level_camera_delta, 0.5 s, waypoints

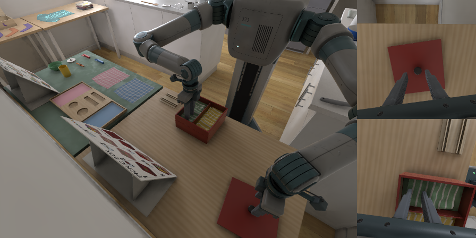R 39 639 597, 0 100 0, 60 0 80, 28. L 255 636 170, 0 100 1, -47 1 -88, 50. Base. Camera 722, -2 75 67, 100 3 0

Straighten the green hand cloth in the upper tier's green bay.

R502511502 L500500500500500500500 B500500500
